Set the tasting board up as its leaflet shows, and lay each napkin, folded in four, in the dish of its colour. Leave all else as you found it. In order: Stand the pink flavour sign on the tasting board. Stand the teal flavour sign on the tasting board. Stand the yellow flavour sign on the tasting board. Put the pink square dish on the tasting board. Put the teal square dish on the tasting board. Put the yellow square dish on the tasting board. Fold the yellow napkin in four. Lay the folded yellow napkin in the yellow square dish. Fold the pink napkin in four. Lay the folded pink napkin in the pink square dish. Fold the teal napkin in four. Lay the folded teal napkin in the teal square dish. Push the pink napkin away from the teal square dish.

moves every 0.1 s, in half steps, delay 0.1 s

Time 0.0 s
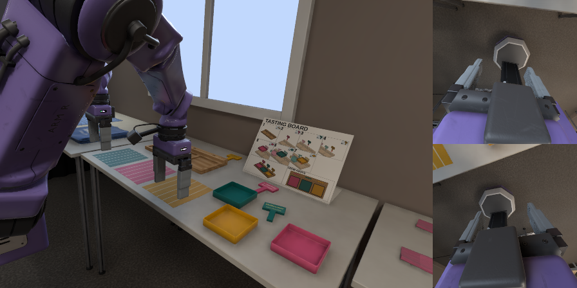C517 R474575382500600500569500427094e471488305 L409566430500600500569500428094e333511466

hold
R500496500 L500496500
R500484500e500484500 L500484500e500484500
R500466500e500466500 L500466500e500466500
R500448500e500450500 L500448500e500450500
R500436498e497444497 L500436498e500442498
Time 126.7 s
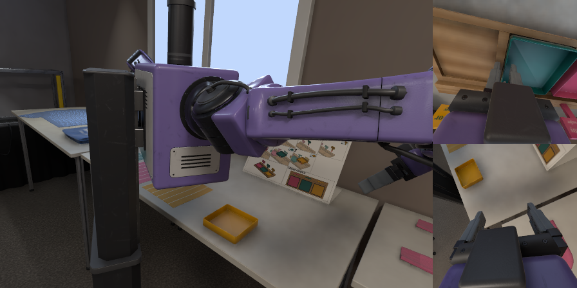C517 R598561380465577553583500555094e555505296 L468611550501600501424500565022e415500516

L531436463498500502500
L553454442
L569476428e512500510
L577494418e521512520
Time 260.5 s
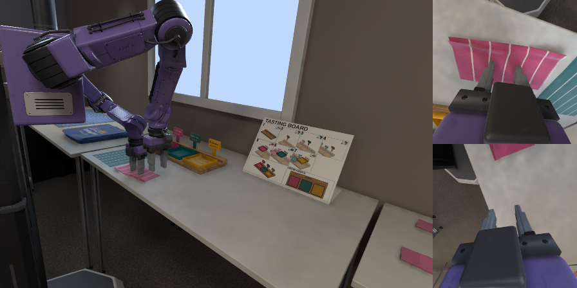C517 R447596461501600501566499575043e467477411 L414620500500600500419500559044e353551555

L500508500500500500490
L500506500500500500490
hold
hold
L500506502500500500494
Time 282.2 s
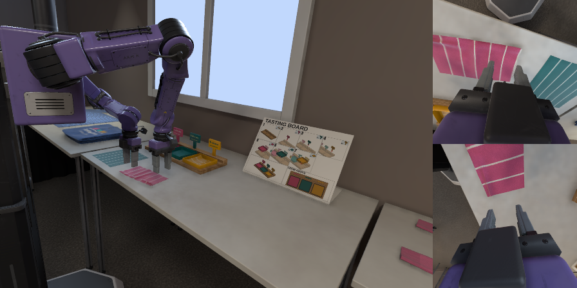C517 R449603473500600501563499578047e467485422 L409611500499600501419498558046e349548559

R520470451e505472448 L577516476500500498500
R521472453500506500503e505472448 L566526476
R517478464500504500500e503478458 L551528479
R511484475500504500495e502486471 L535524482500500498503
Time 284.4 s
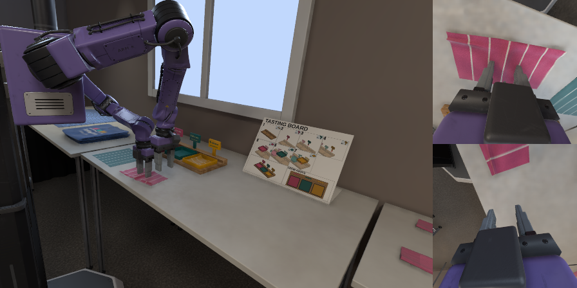C517 R454596462500600501566499575045e468478408 L424620494500600500419500558045e362554550

R500500502
L498504500
hold
L498504500500500500504
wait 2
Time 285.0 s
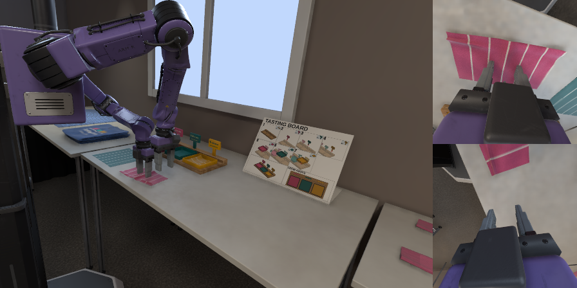C517 R454596462500600501566499575045e468478409 L424620494500600500419500558046e362554550

L500504500500500500497
hold
L500506500
L500508500
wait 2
L500508500500500500490
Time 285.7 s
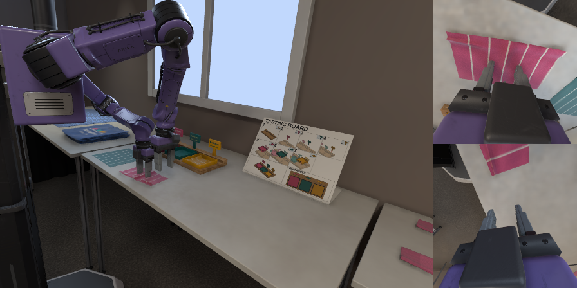C517 R454596462500600501566499575045e468478409 L424620494500600500419500558046e362554550

hold
hold
hold
L498508500500500500490
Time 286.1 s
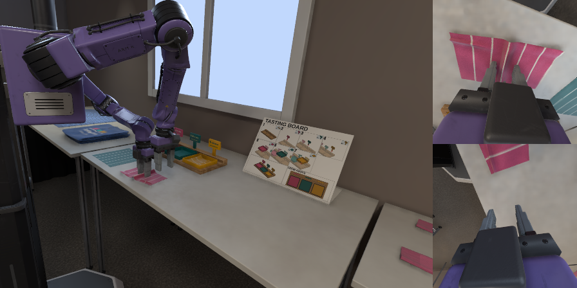C517 R454596462500600501566499575045e468478409 L424620494500600500419500558036e362554550

hold
hold
hold
L500508500500500500490
L500508500500500500490
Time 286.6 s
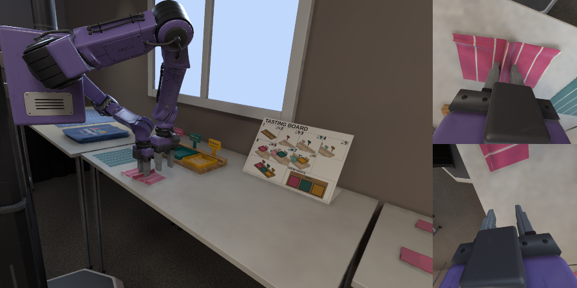C517 R454596462500600501566499575045e468478408 L424620494500600501419500558026e362554550

hold
hold
L500508500500500500492
hold
hold
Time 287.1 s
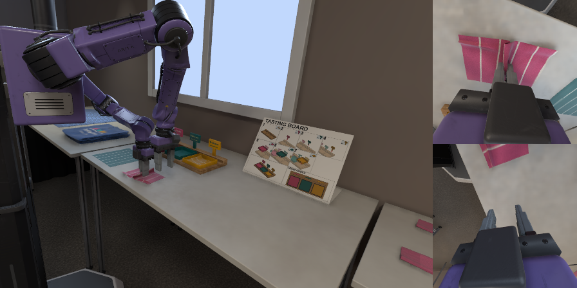C517 R454596462500600501566499575045e468478408 L424620494500600501419500558008e362554550

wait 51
L500508500500500500506
L500506500
L500504500
L500504500500500500493
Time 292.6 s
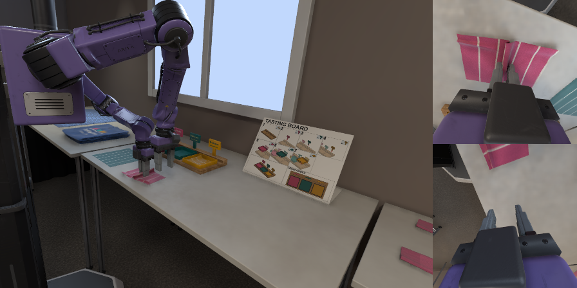C517 R454596462500600501566499575045e468478408 L424620494500600501419500558014e362554550

L500504500500500500493
hold
hold
hold
hold
R500500500
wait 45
L500502500
L500500500
L500494500
L500490500
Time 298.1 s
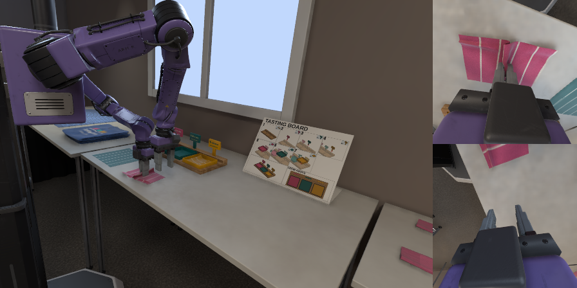C517 R454596462500600501566499575045e468478408 L424620494500600501419500558008e362554550

L498484500
L498482500
L498482500
L500482500
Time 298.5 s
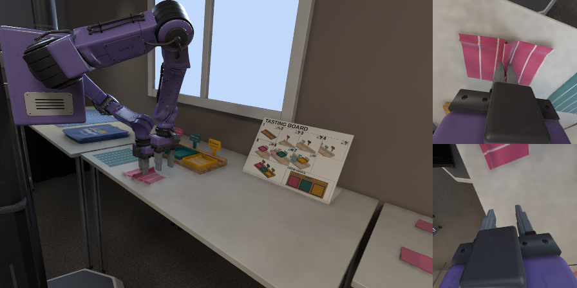C517 R454596462500600501566499575045e468478408 L424618494500600501419500558008e362553550

L500482500
L500484502
L500488500
L500492500
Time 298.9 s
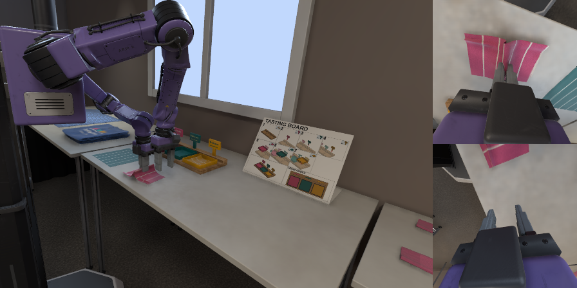C517 R454596462500600501566499575045e468478408 L424614494500600501418500558008e363552551

L500496498
hold
hold
L500494498
L500490500
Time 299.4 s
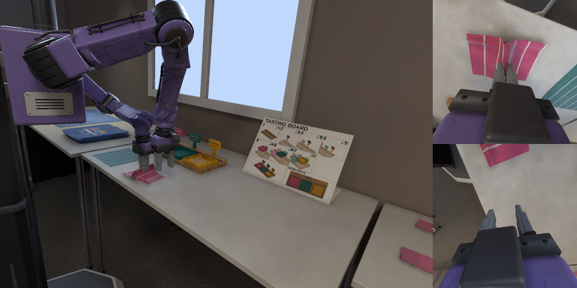C517 R454596462500600501566499575045e468478408 L424614494500600501418500558008e363551552

L500480500
L500476502
L500468500
L500466498
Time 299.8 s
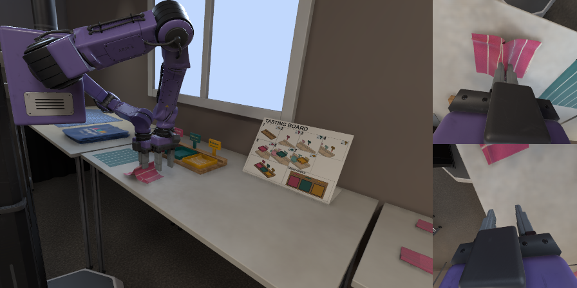C517 R454596462500600501566499575045e468478408 L424610494500600501418500558008e364550552

L498464498
L498464502e503490505
L501464504
L501464504
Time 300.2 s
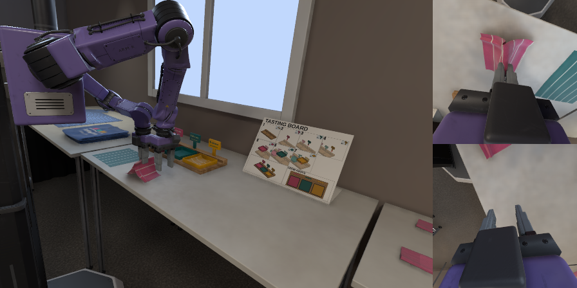C517 R454596462500600501566499575045e468478408 L424605494501600501419500558008e365548554

L500464500
L502464498
L502464498
L500468498
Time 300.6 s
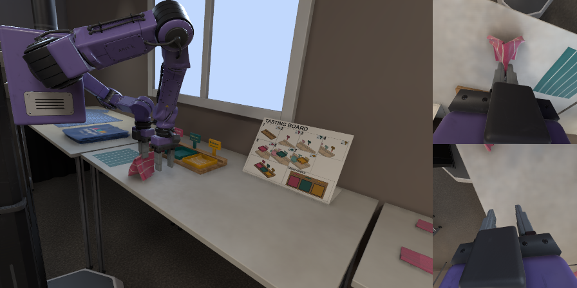C517 R454596462500600501566499575045e468478409 L424599495501600501419500558008e366546555

L500474498
L500480500
hold
hold
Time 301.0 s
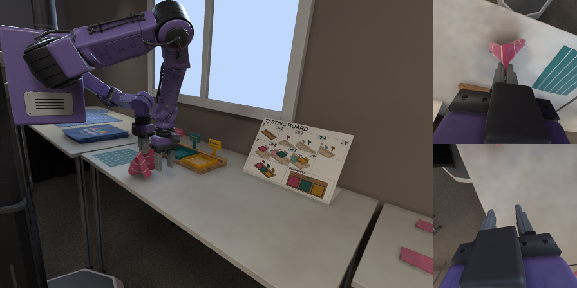C517 R454596462500600501566499575045e468478409 L424594494500600501418500558008e367543556

hold
hold
hold
hold
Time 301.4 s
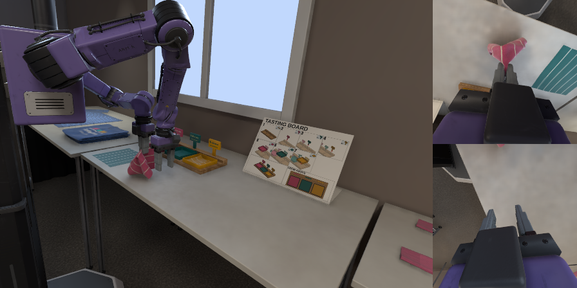C517 R454596462500600501566499575045e468478409 L424593494500600501419500558008e367543556

hold
hold
hold
hold
L500502498
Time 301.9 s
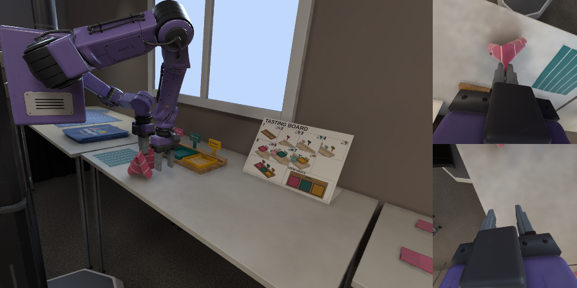C517 R454596462500600501566499575045e468478409 L424593494500600501419500558008e367543556

L500506498
L497510495
L496514493
L494516493
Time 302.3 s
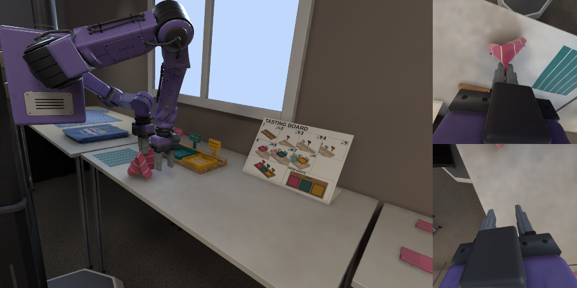C517 R454596462500600501566499575045e468478409 L424594494500600501418500558008e367543555

L494518493
L496520493
L496522493
L498522492
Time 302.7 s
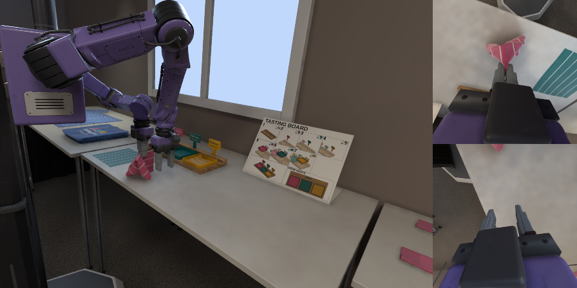C517 R454596462500600501566499575045e468478409 L423597493500600501418500558008e367545555

L496522493
L496522493
L494520493
L497516495
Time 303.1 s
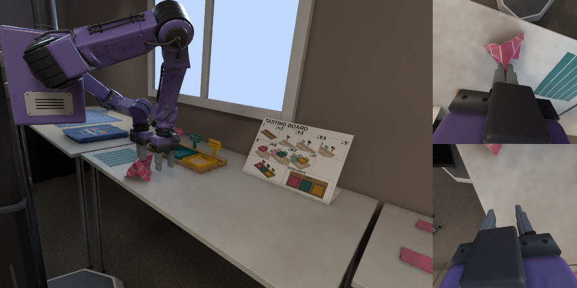C517 R454596462500600501566499575045e468478409 L423601491500600500419500558008e366547553

L497510497
L500506498
hold
hold
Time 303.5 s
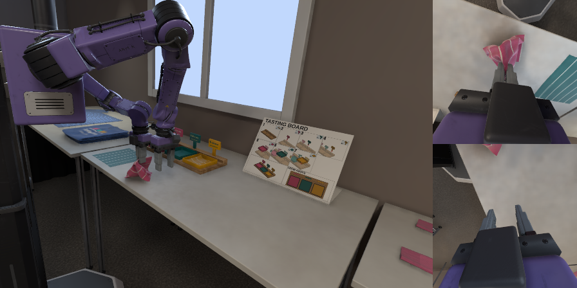C517 R454596462500600501566499575045e468478409 L422603491500600501418500558008e366548553

hold
R500500502500500502503 L498496500
R500502502 L498490500
R501504506505500505500 L501478504
R500504508508500507496 L504470507
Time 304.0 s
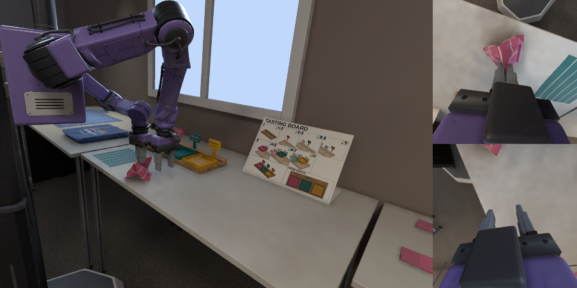C517 R454596462499600501566500575048e468478408 L422603491500600500419500558008e366548553

R500504510508500510500 L504462511
R499504513508500510500 L505458513
R499504513511500512500 L507456515
R499504513511500512500 L508456517
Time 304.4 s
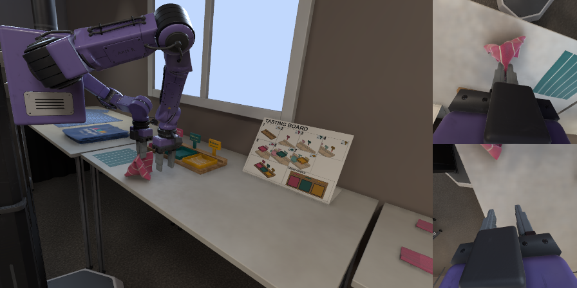C517 R454597463495600504566500575044e470481405 L423598492500600501419500558008e367545555

R500504510511500512500 L507458515500498502500e506486509
R498504509511500512500 L507458513500496502500
R498504511510500510500 L507460513500492502500
R497504513510500510503 L507458515500490500500
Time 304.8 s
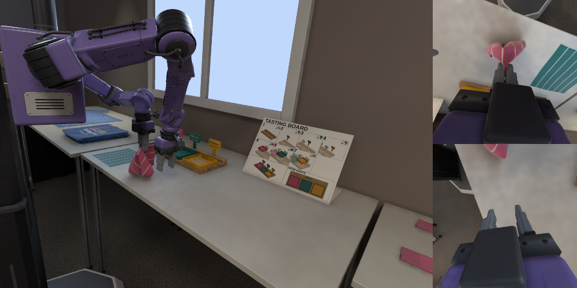C517 R454597466488599511566500575044e471484401 L424590495500600500418500557008e368542556

R499504513508500510500 L508458519500488500500
R501504512509500512496 L507458521500486500500
R501504512511500512500 L507460521500484500500
R501504512511500512500 L506462519500482500500
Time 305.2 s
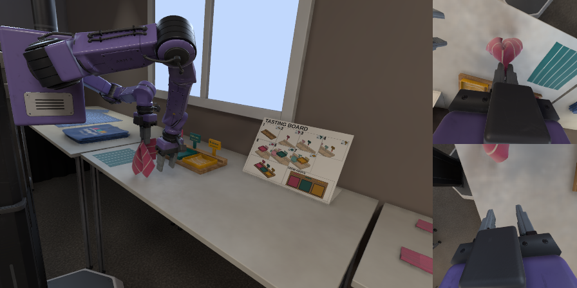C517 R453598468481597517566500575043e473488397 L425582498500600500414500552008e368539558

R500504510511500512500 L508462517500480500500
R500502510511500512500 L508460519500478500500
R500502510511500512500 L508464517500472500500
R501502512510500510503 L505468515500468500500
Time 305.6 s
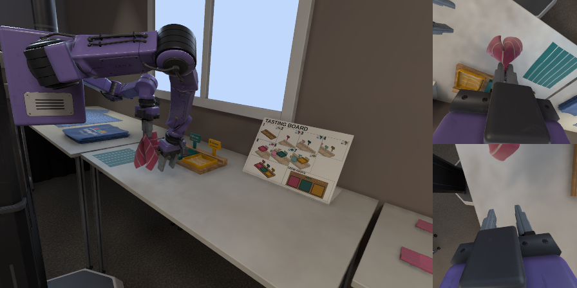C517 R454599470475594523566500575043e474493393 L427576501500600500409500542008e369536560

R501504512510500510500 L502478510500464500500
R499504513510500510496 L499486506500464500500
R499504513511500512500 L497494505500462500500
R499504513509500512500 L497496503500464500500
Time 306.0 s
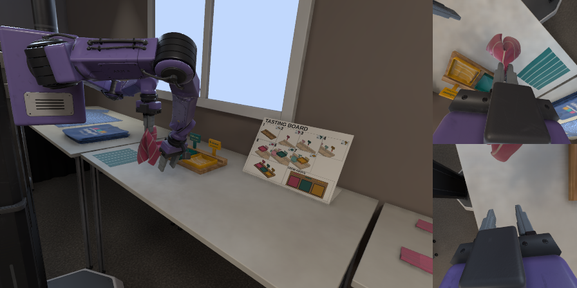C517 R454599472470591528566499575045e474498390 L428571503500600500403500525008e369535560

R500502510509500512500 L498498502500464500500
R500502510511500512500 L498500502500464502500
R500502510511500512500 L498500502500464502500
R500502510511500512500 L498498502500462500500
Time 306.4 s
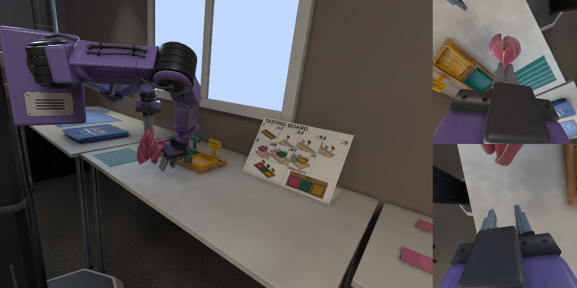C517 R454600474462586533566500575042e474503388 L427571504500600500400500501008e368536560

R500500510510500510500 L498498500500462500500
R500500510510500510500 L498500500500464500500
R501500512510502510500 L500500502500464500500
R501500512511502512500 L500498502500464500500
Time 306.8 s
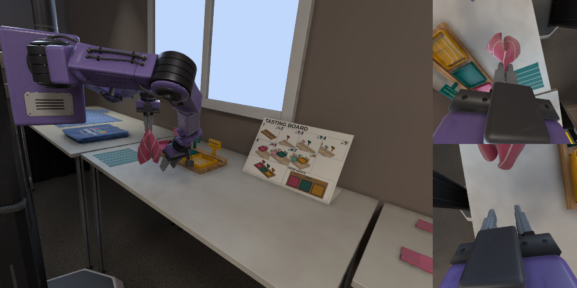C517 R454600476457582539566499575042e474508386 L427571504500600500402500478008e368538559

R501502512511500512500 L500498502500462500500
R500504510511500512503 L497498503500464500500
R501502512511500512500 L497498503500464500500
R499500513511500512496 L498498502500464500500
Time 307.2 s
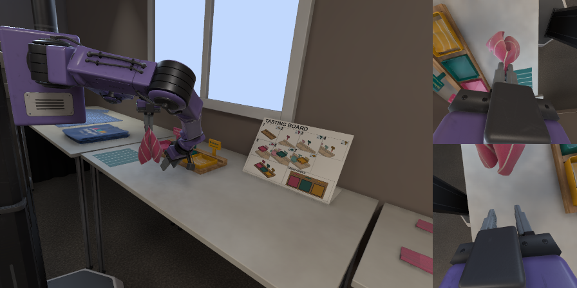C517 R454601478452576543566500575045e473512384 L427570504500600500410500457008e367539558

R498500511508500510500 L498498502500462500500
R498500511508500510500 L500500502500464500500
R500502510508500510500 L498500502500466500500
R500502510510500510500 L498498502500468500500
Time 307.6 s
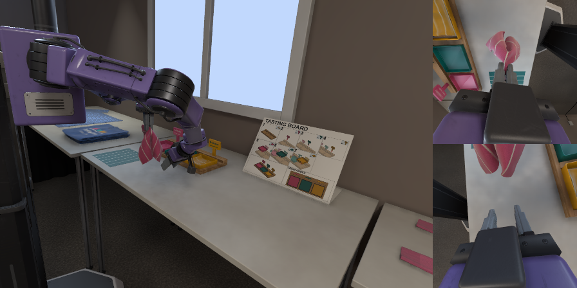C517 R454601479447571547566500575041e473516384 L427570505500600500419500441007e367541558

R500502508508500509500 L500498502500474500500
R501500506 L500500500500482500500e500498500
R503500503503500503500 L500502500500490500500
hold
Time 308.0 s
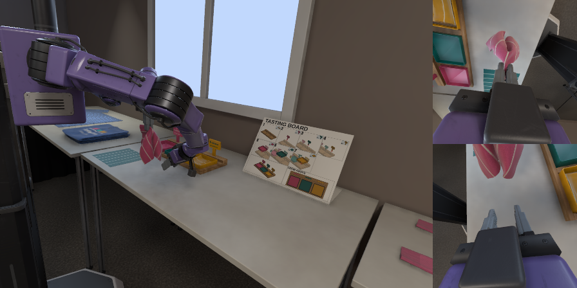C517 R454601481443565551566500575041e472520384 L427570505500600500432500427007e367542557

hold
hold
hold
hold
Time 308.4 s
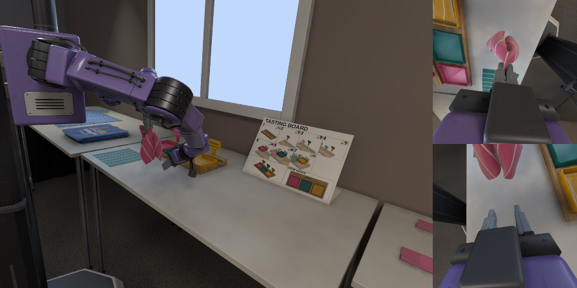C517 R454601481443564551566500575041e472520384 L427570505500600500434500425007e366542557

hold
hold
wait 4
R501498496498500498500 L503500495
R505498493497500495500 L509502492
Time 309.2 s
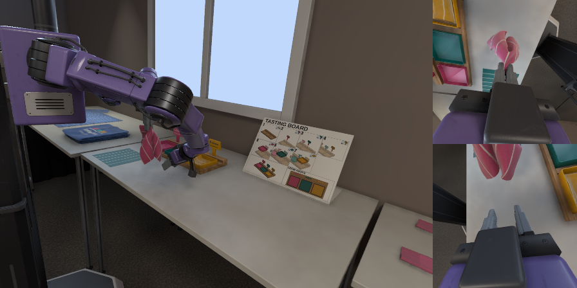C517 R454601481443564551566500575041e472520384 L427570505500600500434500425007e366542557

R512496487492500491500 L516504486
R517496484491500488500 L523506481
R523492481487500486500 L528506478
R524494479486500484504 L530508477
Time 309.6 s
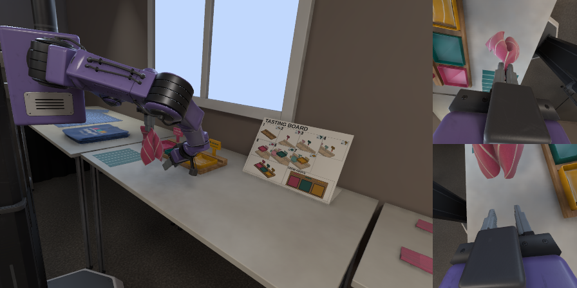C517 R456600480446568549566500575041e472518384 L429571503500600500434500425007e369542556

R524492479485500485500e503470495 L530508479
R526492478486500483497 L528508480
R526492478486500483500 L528508480
R526492478486500483500 L528510478
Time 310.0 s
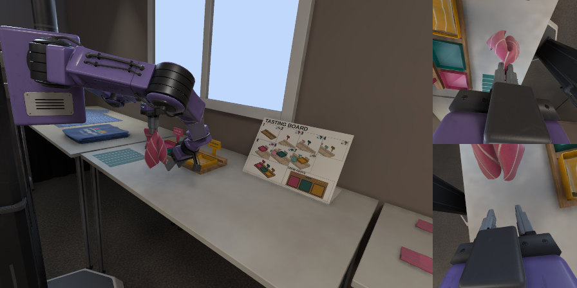C517 R460599476452577543567500575042e473512383 L434572499500600500434500425007e374543552

R526492478485500485500 L528514480
R526492478485500485500 L527518482
R528494478484500483500 L520526488
R526494476484500481505 L511532494
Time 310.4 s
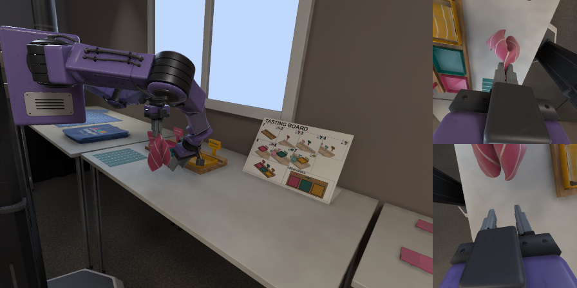C517 R464598472459583537567500575042e473506383 L438574496500600500434500425007e378543548

R524494479481500479500 L502536498
R521494483481500477497 L495536503
R516498488480500476500 L488536509
R509500496480498476500 L484534514
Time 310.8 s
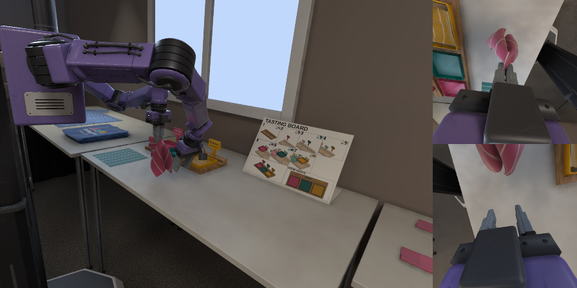C517 R469597468470592527567500574044e473500384 L440580495500600500434500425007e377547546

R502504502479500478500 L483530516
R495506507479500478500e498468560 L481528518
R490508510479500478500 L479526519
R486508513481500477500 L477526519
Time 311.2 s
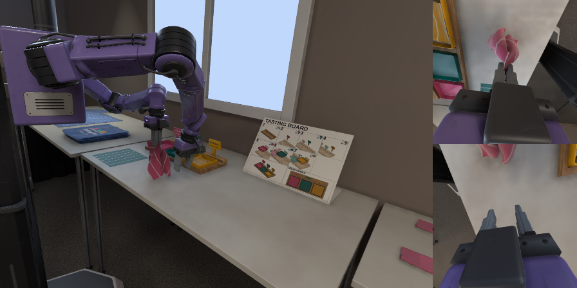C517 R470597468483597516567500574044e474493393 L437586497500600500434500425007e372550547

R485510515484500481500 L476524520
R481510516489500486500 L476522520
R479510519492500490500 L474524520
R479508519494500493500 L476524520
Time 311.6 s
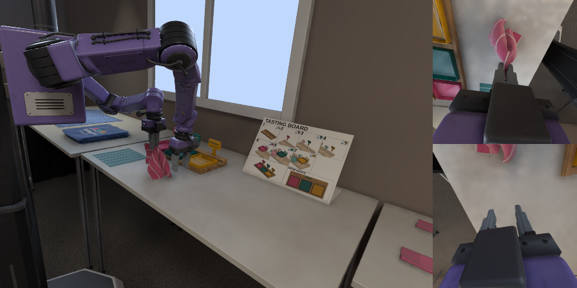C517 R467599470494600506567500575044e472489404 L433590501500600500434500425007e367552549

R480508521 L473528518
R478508521497500497500 L476528520
R476510521 L475528518
R476510520 L478526521
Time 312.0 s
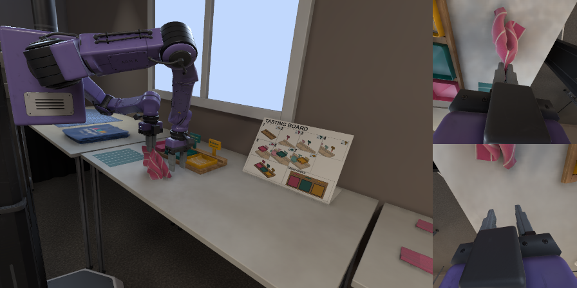C517 R464600473497600503567500574044e471489411 L429594504500600500434500425007e360553551

R476508520498500498500e495508526 L478524521
R476508521 L480522521
R476508521 L477520519
R478510521500500498500 L476520520
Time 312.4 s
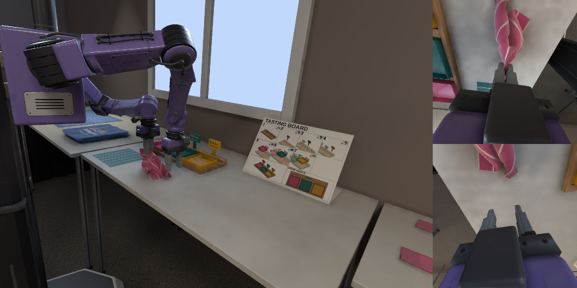C517 R460602477499600501567500575044e470490417 L425599508500600500434500425007e355554552

R477510519 L476518520
R479508517 L476516521
R484506514500500498500 L483510518
R490502510 L488506513
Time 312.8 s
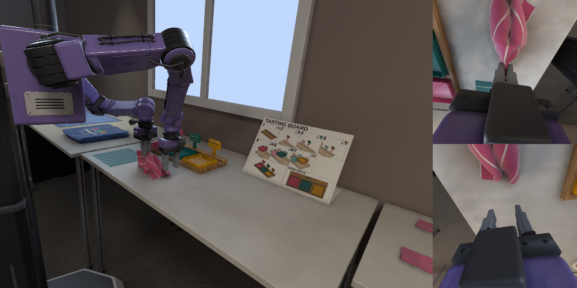C517 R456604481500600501567500575044e469491422 L422602511500600500434500425007e349555553

R495502505 L495504507
hold
R500500500
hold
